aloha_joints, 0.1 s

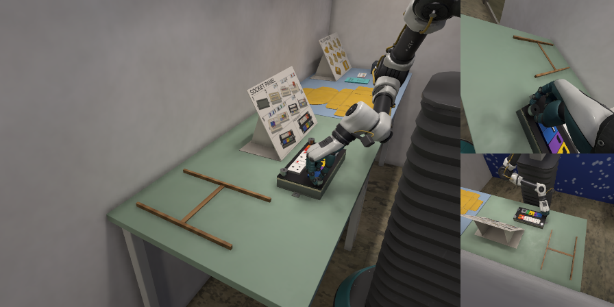R joints -45 18 123 -24 -62 75, 191 -364 67, 1 -1 -100, 63 -78 1, 1, tips 2 35 124, 27 59 125, 7 44 70, -10 42 63, -22 41 57. Torso joints 454. Base. Camera 962 -96 599, -69 -54 -48, -60 80 -4
[-0.780, 0.319, 2.145, -0.421, -1.087, 1.305, 0.01, 0.002, 0.035, 0.124, 0.027, 0.059, 0.125, 0.007, 0.044, 0.070, -0.010, 0.042, 0.063, -0.022, 0.041, 0.057, 0.454, 0.000, 0.000, 0.000]

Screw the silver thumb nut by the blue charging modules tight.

[-0.780, 0.319, 2.146, -0.420, -1.088, 1.305, 0.00, 0.015, 0.044, 0.123, 0.022, 0.047, 0.121, 0.007, 0.044, 0.070, -0.010, 0.042, 0.063, -0.022, 0.041, 0.057, 0.454, 0.000, 0.000, 0.000]
